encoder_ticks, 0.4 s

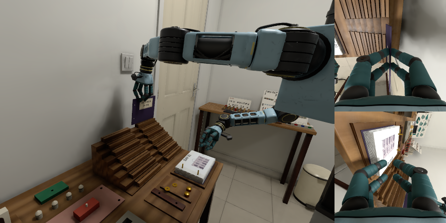R joints 27 17 -57 70 105 -57 -100, 383 89 78, -21 90 -39, -19 35 92, 12, tips 18 -14 131, 19 14 131, -19 14 131, -19 -14 131. L joints 91 40 -93 59 -94 83 45, 625 332 274, 12 6 -99, 90 42 13, 0, tips 18 5 130, 19 -7 130, -19 -7 131, -19 5 130. Torso joints 812. Base. Camera -101 684 454, 78 -56 -28, -56 -83 8
2354,2240,1402,2845,3245,1394,909,12,18,-14,131,19,14,131,-19,14,131,-19,-14,131,3085,2498,988,2714,984,2992,2554,0,18,5,130,19,-7,130,-19,-7,131,-19,5,130,812,0,0,2048

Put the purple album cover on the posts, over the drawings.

2303,2229,1517,2834,3373,1276,622,24,18,-20,131,19,20,131,-19,20,131,-19,-20,131,3099,2459,1014,2629,1072,3132,2506,0,18,-24,109,19,33,93,-19,35,93,-19,-34,93,812,0,0,2048
